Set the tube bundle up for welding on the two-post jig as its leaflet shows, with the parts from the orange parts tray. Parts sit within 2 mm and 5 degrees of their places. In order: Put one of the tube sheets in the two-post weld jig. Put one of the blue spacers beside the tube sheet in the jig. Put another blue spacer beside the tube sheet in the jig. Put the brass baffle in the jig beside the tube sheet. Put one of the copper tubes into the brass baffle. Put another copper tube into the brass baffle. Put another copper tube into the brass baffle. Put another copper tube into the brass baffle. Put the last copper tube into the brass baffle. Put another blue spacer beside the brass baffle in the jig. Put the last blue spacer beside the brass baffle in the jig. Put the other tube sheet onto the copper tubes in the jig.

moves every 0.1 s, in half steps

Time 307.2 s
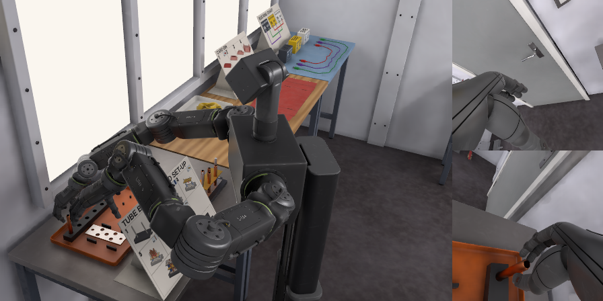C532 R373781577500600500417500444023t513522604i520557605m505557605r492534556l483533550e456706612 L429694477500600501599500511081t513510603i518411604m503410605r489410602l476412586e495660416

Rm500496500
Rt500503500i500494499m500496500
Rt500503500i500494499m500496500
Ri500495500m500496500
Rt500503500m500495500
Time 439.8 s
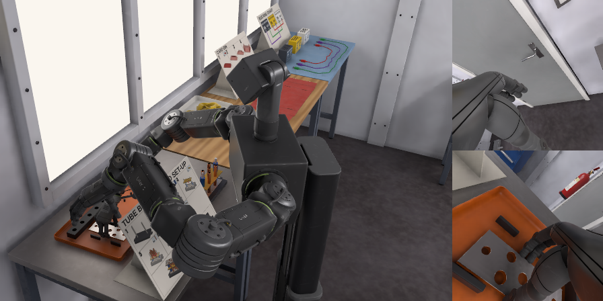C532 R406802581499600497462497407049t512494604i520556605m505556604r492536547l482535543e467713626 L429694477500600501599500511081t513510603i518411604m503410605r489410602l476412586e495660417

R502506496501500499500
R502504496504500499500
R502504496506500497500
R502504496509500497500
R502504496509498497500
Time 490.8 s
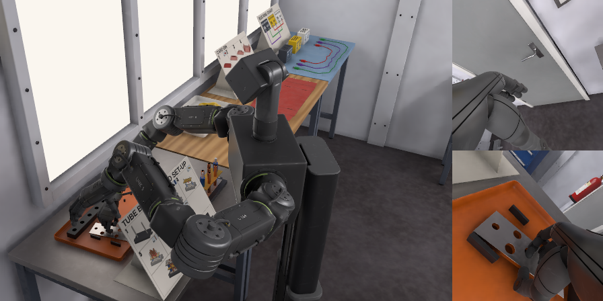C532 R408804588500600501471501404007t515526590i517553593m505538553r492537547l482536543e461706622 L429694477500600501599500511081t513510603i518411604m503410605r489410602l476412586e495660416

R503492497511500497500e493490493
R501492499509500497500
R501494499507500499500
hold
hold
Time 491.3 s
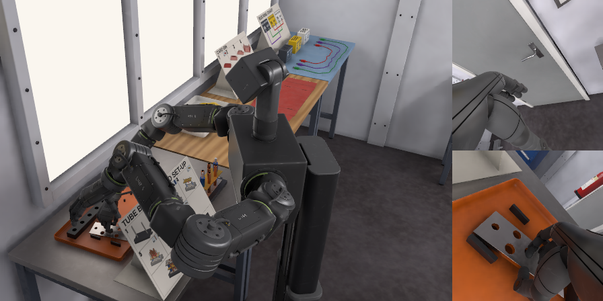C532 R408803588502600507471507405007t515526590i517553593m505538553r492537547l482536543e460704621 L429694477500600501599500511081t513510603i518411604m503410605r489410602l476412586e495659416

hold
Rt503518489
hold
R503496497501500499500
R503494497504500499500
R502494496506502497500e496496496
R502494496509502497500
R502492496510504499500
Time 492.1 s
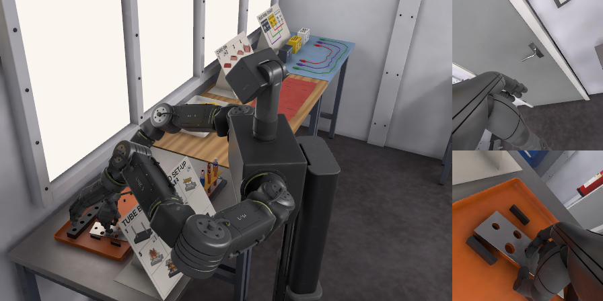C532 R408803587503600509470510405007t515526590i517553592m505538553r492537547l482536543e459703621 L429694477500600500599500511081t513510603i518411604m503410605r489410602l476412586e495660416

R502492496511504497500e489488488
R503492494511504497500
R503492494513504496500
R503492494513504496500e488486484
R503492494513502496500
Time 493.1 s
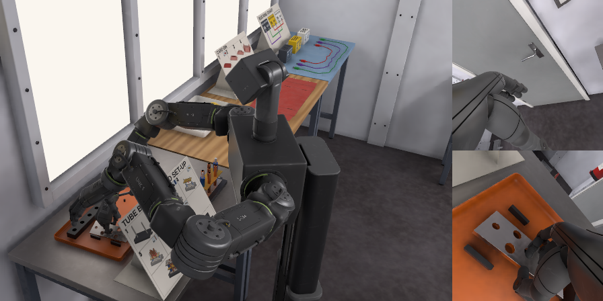C532 R408801586508597523467524409007t515526590i517553593m505538553r492537547l482536543e456697617 L429694477500600500599500511081t513510603i518411604m503410605r489410602l476412586e495660417

hold
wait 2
R503496500t503518488i501483490
R503496503501502501500e503504503
R506496506
R507498507500504500500
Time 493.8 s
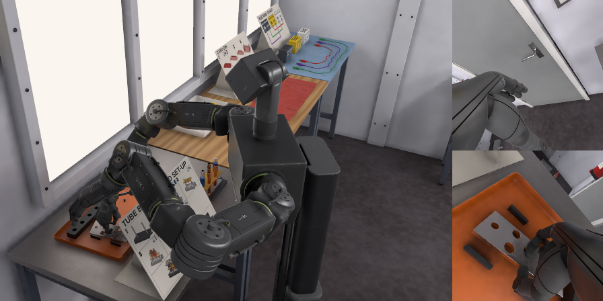C532 R408801587507597524467525409006t516526590i518553593m505538553r492537547l482536543e456697617 L429694477500600501599500511081t513510603i518411604m503410605r489410602l476412586e495660416

R508500509500504500500e507508510
R508498509500504500500
R508498509500504500500
R507498510500504500500e508506512
R507498510500504500500
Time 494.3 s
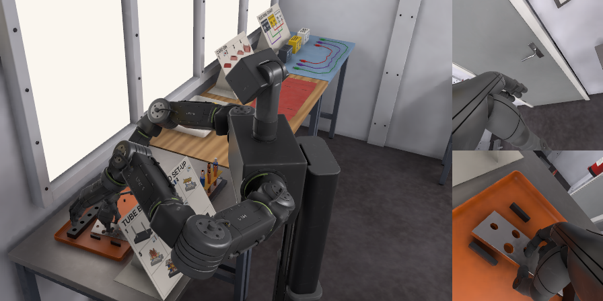C532 R409801588508597523464525410006t516526590i518553593m505538553r492537547l482536543e457698620 L429694477500600501599500511081t513510603i518411604m503410605r489410602l476412586e495660416

R508498512500504500500e510508513
R507496510500504500500
R508498512500504500500e508508512
R507498510
R507498510e508510512
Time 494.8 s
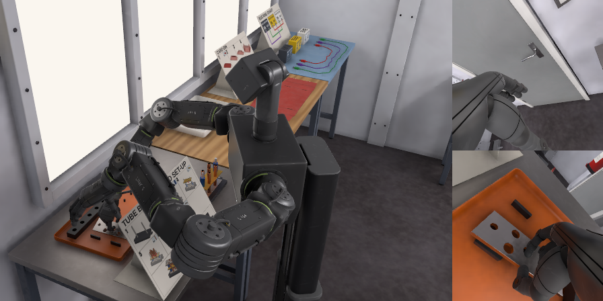C532 R410801590509597523462524411006t516527590i518553593m505538553r492537547l482536543e459698623 L429694477500600501599500511081t513510603i518411604m503410605r489410602l476412586e495660416

R507498510
R507498510e510510510
hold
R506498506e507510507
R504498504
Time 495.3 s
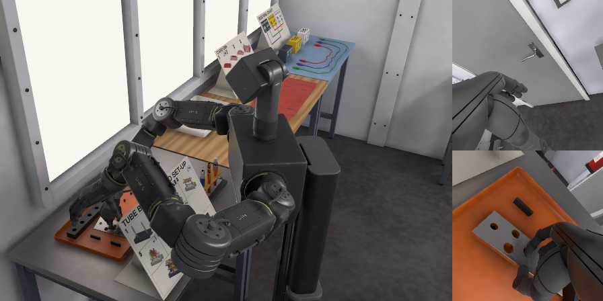C532 R411801592509597523462524411006t517527590i518553593m505538553r492537547l482536543e461700625 L429694477500600501599500511081t513510603i518411604m503410605r489410602l476412586e495660416

hold
hold
hold
R503500500499502501500
R504502502
R506502503496502501500
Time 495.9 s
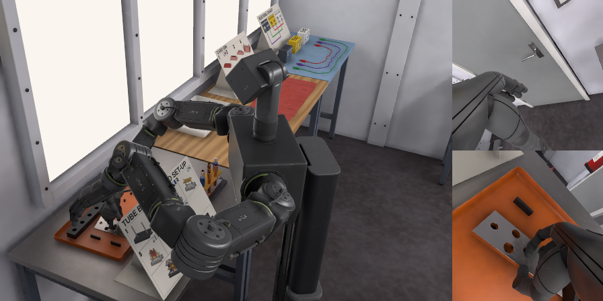C532 R411801592509597522461524411006t517527590i518553593m505538553r492537547l482536543e462700626 L429694477500600501599500511081t513510603i518411604m503410605r489410602l476412586e495660417

R506502506
R505500509494500503500
R507500510494500503500t503517489i501482489
R507500510491500505500
R507500510490502504500
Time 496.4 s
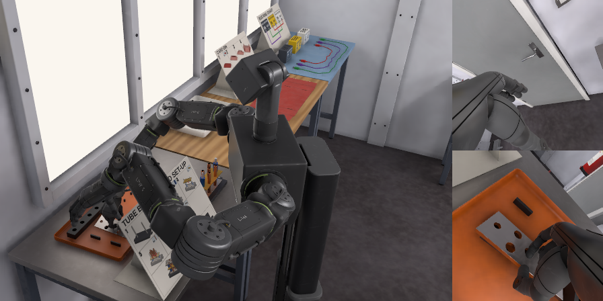C532 R411801593508598519460520411006t516527590i515554593m505538553r492537547l482536543e464701628 L429694476500600501599500511081t513510603i518411604m503410605r489410602l476412586e495660417

R505500511487502504500i504483490
R505502511487502504500
R507502510486502505500
R507502510487500507500
R507502510486500508500t501516491
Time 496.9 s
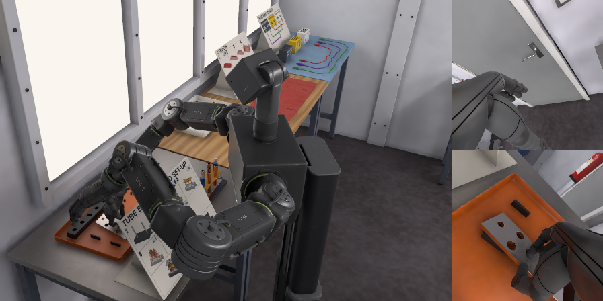C532 R412801594504599509459510409006t518527589i514554593m505538553r492537547l482536543e468704632 L429694476500600501599500511081t513510603i518411604m503410605r489410602l476412586e495660417

R507504513484500507500
R507504513486500505500
R507506513486500505500
R505506511489500505500t499514493i504481489
R505506511489502505500
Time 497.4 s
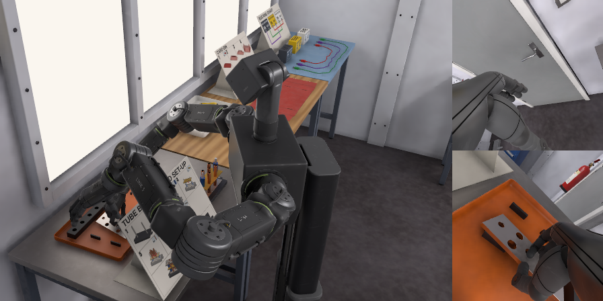C532 R412800595501600500459500409005t519529588i514555593m505538553r492537547l482536543e472708635 L429694476500600501599500511081t513510603i518411604m503410605r489410602l476412586e495660417

R505506511490500504500
R505508511490500504500
R505508509493500504500
R505506509494500503500
hold
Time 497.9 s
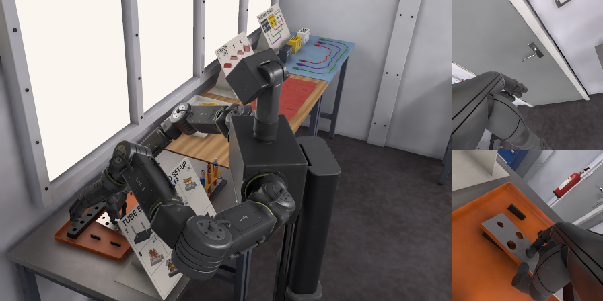C532 R412801595497600493459492409005t518528589i514555593m505538553r492537547l482536543e475711636 L429694476500600501599500511081t513510603i518411604m503410605r489410602l476412586e495660417

R504506507
Ri504480488
hold
hold
hold
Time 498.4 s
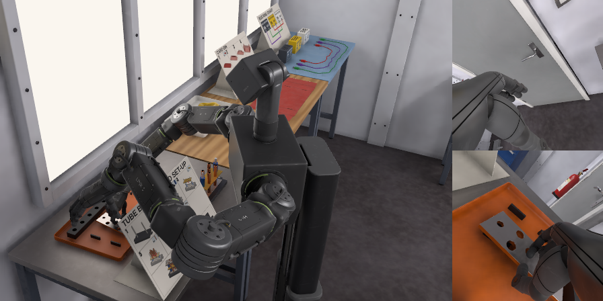C532 R412801596497600492459491409006t518528590i515555593m505538553r492537547l482536543e475712636 L429694476500600501599500511081t513510603i518411604m503410605r489410602l476412586e495660417

R504504504
R506504506500500500500
R507504507499500501500t498515491
R505504509
R505502509499500501500
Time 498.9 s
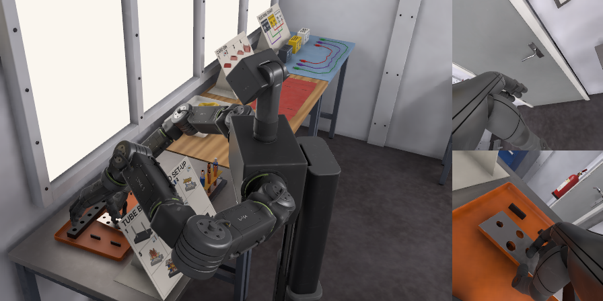C532 R413801597497600491459491409006t518527590i515554593m505538553r492537547l482536543e476712636 L429694477500600501599500511081t513510603i518411604m503410605r489410602l476412586e495660417

R504502507499500501500
R504502504
hold
hold
Rt498514492i503483490
Rt498511494i503486492
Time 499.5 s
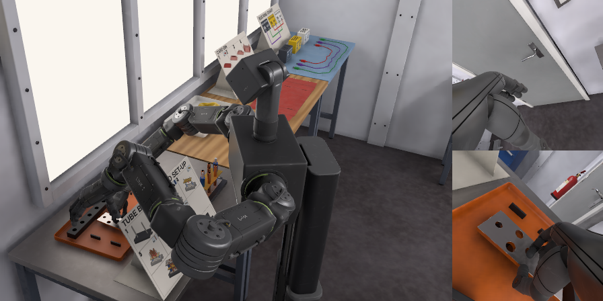C532 R413801597496599490459490410006t517527590i515554593m505538553r492537547l482536543e477712637 L429694477500600501599500511081t513510603i518411604m503410605r489410602l476412586e495660417

R503500500t497509495i502488494
Rt497507496i500490495
Rt498507496i498492496
Rt500506497i500492497
Rt501506497i501493497
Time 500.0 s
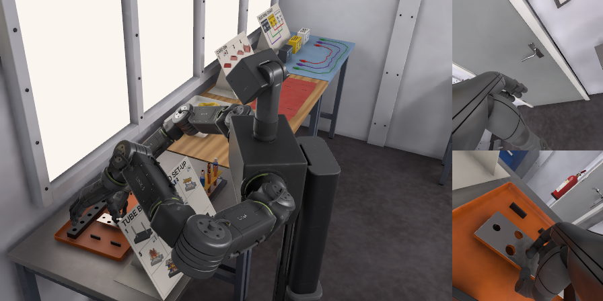C532 R413801598496599491459490409007t513526590i515553592m505538553r492537547l482536543e477712637 L429694477500600500599500511081t513510603i518411604m503410605r489410602l476412586e495660417

Rt501505497
Ri501494498
Rt501505498
Ri501495498
R500498497503500500500
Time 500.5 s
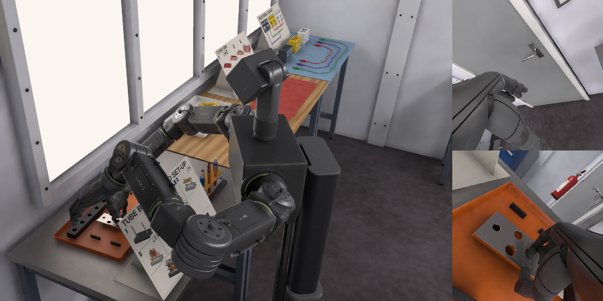C532 R413801598496599491459490409007t513525590i515553592m505538553r492537547l482536543e477712637 L429694477500600500599500511081t513510603i518411604m503410605r489410602l476412586e495660417

R500498494504500499500
R500498494504500499500
R500498494506500497500
R500498494506500497500
R500498494
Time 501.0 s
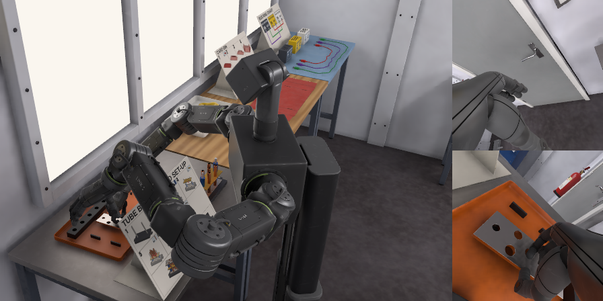C532 R413801597498600494459493409007t514525590i515553592m505538553r492537547l482536543e475711636 L429694477500600500599500511081t513510603i518411604m503410605r489410602l476412586e495660417

hold
hold
hold
R503500497503500500500
R503500497504502499500
hold
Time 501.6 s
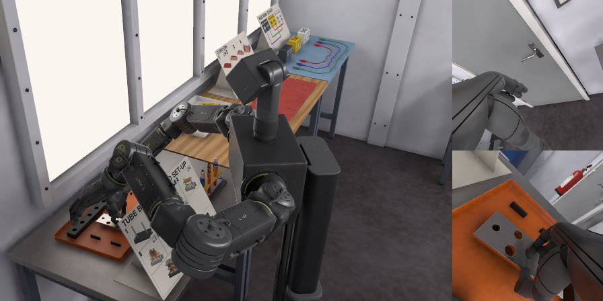C532 R413801597498600496458495409007t513525590i515553592m505538553r492537547l482536543e475710636 L429694477500600500599500511081t513510603i518411604m503410605r489410602l476412586e495660417

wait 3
Rt501504498i500497499
Rt500501500i500499500
R503502500t500499500i500501500
Rt500498500i500502500
Rt500498500
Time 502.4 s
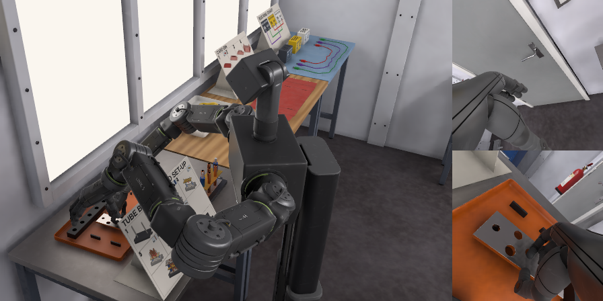C532 R413801597498600496458496409009t513524590i515553592m505538553r492537547l482536543e474710636 L429694477500600501599500511081t513510603i518411604m503410605r489410602l476412586e495660417

R503500500i500502500
hold
Ri500502501
Rt500501500
Ri500502501
hold
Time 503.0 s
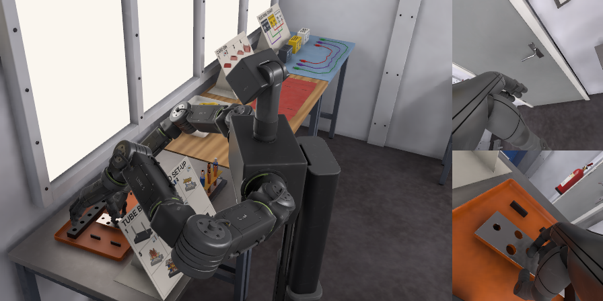C532 R413801597498600496458496409010t513524590i515555592m505538553r492537547l482536543e475710636 L429694477500600500599500511081t513510603i518411604m503410605r489410602l476412586e495660417

hold
Ri499502501
hold
hold
hold
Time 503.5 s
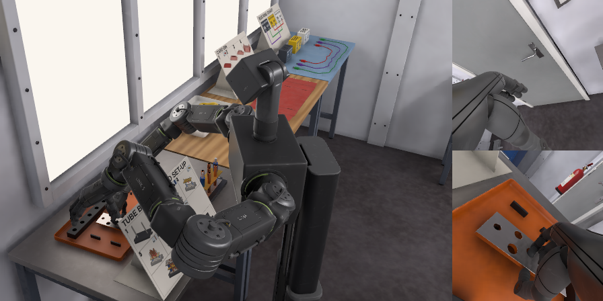C532 R413801597498600496458496409010t513524590i514556592m505538553r492537547l482536543e475710636 L429694477500600500599500511081t513510603i518411604m503410605r489410602l476412586e495660417

hold
hold
hold
Ri501500500
R501498499
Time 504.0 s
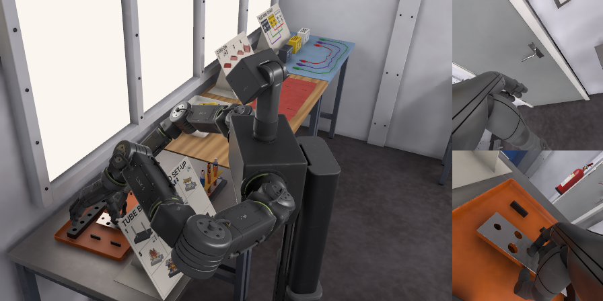C532 R413801597498600496458496409010t513524590i514556592m505538553r492537547l482536543e475710636 L429694477500600500599500511081t513510603i518411604m503410605r489410602l476412586e495660417

hold
R501496499
R503496500i499500500
R503494500
R503494500i499500500
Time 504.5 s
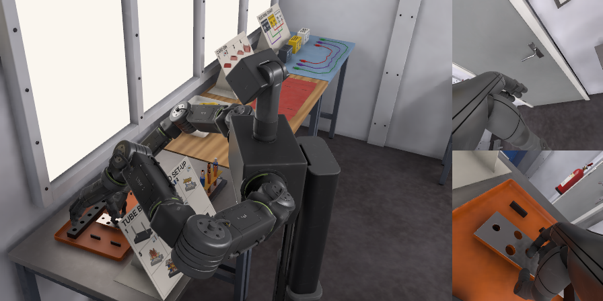C532 R413801597498600496458496409010t513524590i514556592m505538553r492537547l482536543e475710636 L429694477500600500599500511081t513510603i518411604m503410605r489410602l476412586e495660417

R501492499t501499500m500499504r500500502l500500502
R503492497m500500505r500498505l500498504
R503490500m500500505r500497505l501497504
R503488500m500500505r500498505l501498504
R503486500m500499504r500500503l500500502
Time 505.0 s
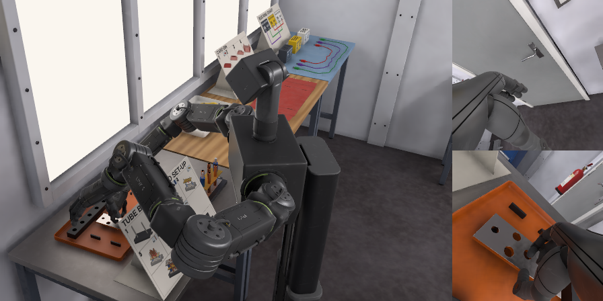C532 R413800597498600496458496409011t514523590i514556592m505537559r492534552l482533547e475708637 L429694477500600501599500511081t513510603i518411604m503410605r489410602l476412586e495660417

R501484499m500499503r500500503l500500502
R501482499m500500502
R501482499l500500502
Rl500500501
hold
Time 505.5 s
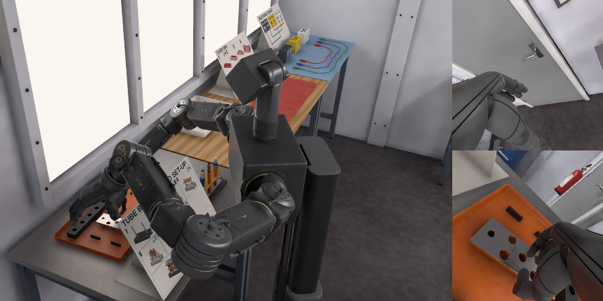C532 R413797597498600496458496409010t514523590i514556592m505537562r492534555l482533550e475706638 L429694477500600500599500511081t513510603i518411604m503410605r489410602l476412586e495660417

hold
R503498500
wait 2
R502496496500498500500t500494501i500505500
R499496493501496499500t500497500i500503499
R497492489503494500500t499492501i499507499
R496492484504494499500t500498500i500502500
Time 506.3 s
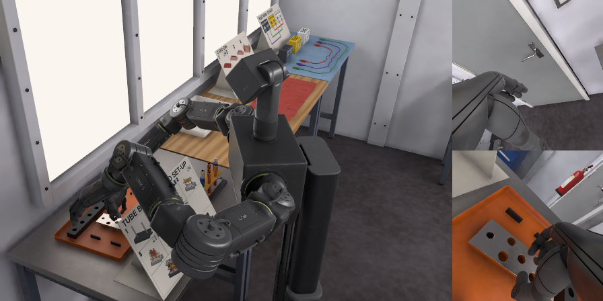C532 R413796596499600497459496409016t514519590i514559592m505537562r492534555l482533550e474706638 L429694477500600500599500511081t513510603i518411604m503410605r489410602l476412586e495660417

R496488482504494499500t499494500i499507500
R496488482504494499500t500498500i500502500
R498490486504494499500t498493501i499507500
R497492489t499489506i499511506
Rt499486511i499515513
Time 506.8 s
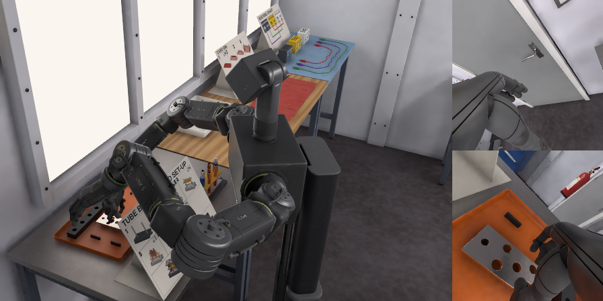C532 R411794593500600499463499407027t513512591i513567592m505537562r492534555l482533550e472704636 L429694477500600500599500511081t513510603i518411604m503410605r489410602l476412586e495660417

Rt500488511
hold
hold
hold
hold
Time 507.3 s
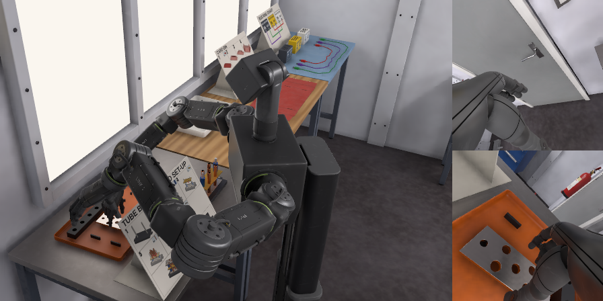C532 R411794593500600500463500407047t512498604i512580604m505537562r492534555l482533550e472704636 L429694477500600500599500511081t513510603i518411604m503410605r489410602l476412586e495660417

Rt500499500i500501500m500500501
Rt500498500i502503500m499500510
Rt500495500i505506500m499512529
Rt500493500i505505501m499531540
Rt500493500i505506500m501549532
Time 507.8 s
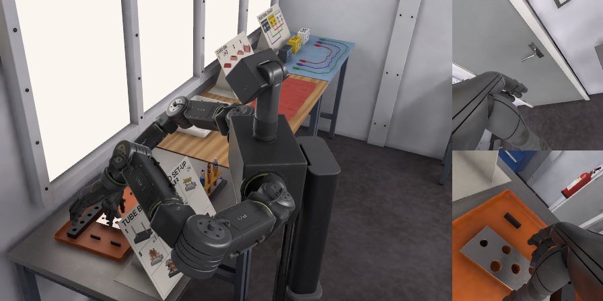C532 R411794593500600500463500407060t512494604i516586605m504546590r492534555l482533550e472704636 L429694477500600501599500511081t513510603i518411604m503410605r489410602l476412586e495660417

Rm501538515
Rm501524502
Ri501501500m500511499
hold
hold
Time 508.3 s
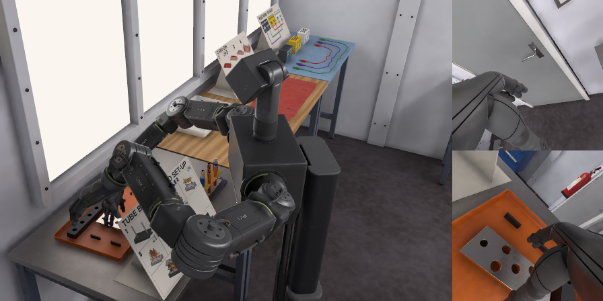C532 R411794593500600500463500407080t512490603i520589604m505589605r492534555l482533550e472704636 L429694477500600501599500511081t513510603i518411604m503410605r489410602l476412586e495660417

R501502499t500503501i500498501m500497500
R501504499t500508502i500496501m500498500
R501510499t500516503i500492502m500494501r500500499l500500499
R503512500t500505500i500497500m500496500r500500501l501500500
R504516499i500500499m500495500
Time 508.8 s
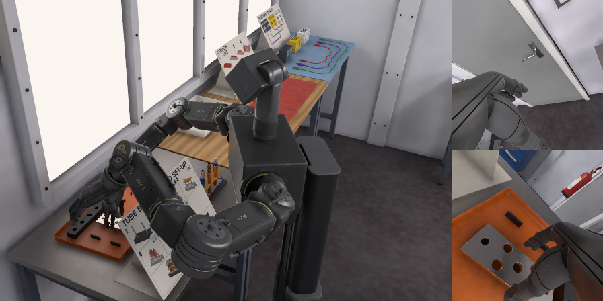C532 R411796593500600500463500407068t513501605i519580607m505584606r492534555l482533550e471705635 L429694477500600501599500511081t513510603i518411604m503410605r489410602l476412586e495660417

R504516499t500498499m500496500r500500501l500500501
R503516497m500496500
R501514499t500504500i501500498m500495500
R501512499i501500499m500499500
Rt500513501i501500500m500495500r500500498l500500498
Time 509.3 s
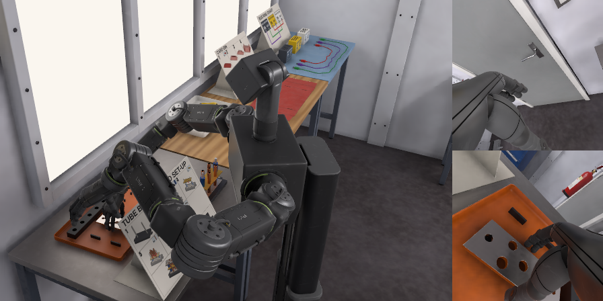C532 R411799593500600500463500407064t513502605i520579606m505578606r492534556l482533550e471708634 L429694477500600501599500511081t513510603i518411604m503410605r489410602l476412586e495660417

Rt500501500i500503499m500498500r499500500l501500500
Ri500499499
Ri500500499r500500501l500500501
Ri500498500
Ri500497500
Rt500499500
hold
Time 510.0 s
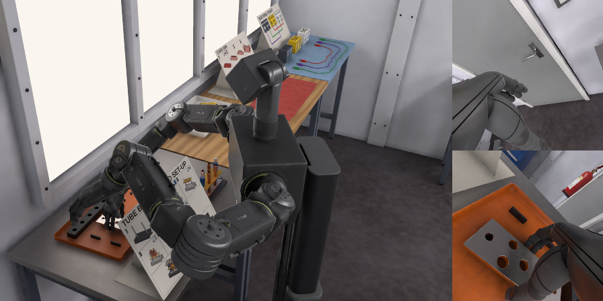C532 R411800593500600500463500407061t512502605i520576606m505576605r492534556l482533550e471708634 L429694477500600501599500511081t513510603i518411604m503410605r489410602l476412586e495660417

hold
Rt500503500i500497500m500498500
R501500499t500507500i500498500m500496499r500500499l500500499
Rt500501500i500499500m500498500r500500499l501500500
Rt500505500i500498500m500497500
Rt500499500i500499500m501500500r500500501
Rt500502500m500497500
Rt500499500i500496500m500495500
Rm500495500
Ri500496500m501500500
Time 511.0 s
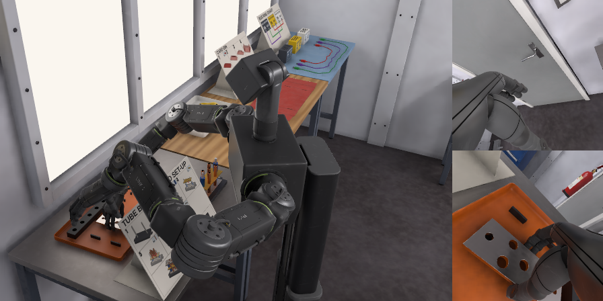C532 R411800593500600500463500407053t512506605i520572606m505571605r492534556l483533550e471708633 L429694477500600500599500511081t513510603i518411604m503410605r489410602l476412586e495660417

R503498500i500496500m500501500
Ri500496500
Rt501513500i499495500m500493499r500500499l500500499
Rt502527496i499488498m500486497r500500497l500500498
Rt503537491i498482497m500482495
Rl500500498
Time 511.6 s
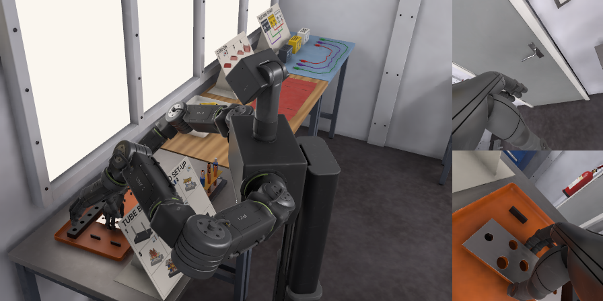C532 R411800593500600500463500407048t513508605i520568605m506569605r492534554l483533549e471708633 L429694477500600500599500511081t513510603i518411604m503410605r489410602l476412586e495660417

Rt503536490i499480496m499480495r500500498l500500498
Rt503528490i499477494m499487497r500500498
Rt503528489i499479495m499490498r500500498l500500498
Rt504529488i498484496m500494499r500500498
Rt505532487i498490499m500497500r500500498l500501498
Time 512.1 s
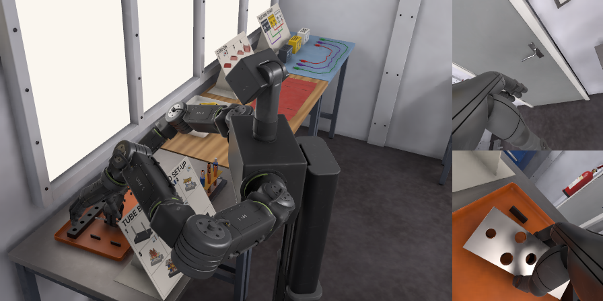C532 R411800593500600500463500407017t511519604i520552602m505547600r492534551l482533546e471708633 L429694477500600500599500511081t513510603i518411604m503410605r489410602l476412586e495660417

R503494497t506533486i499493500r500500498
Rt504526488i499486497m500491497r500501499l500501498
Rt503520492i498483495m499486494
R503502494
hold
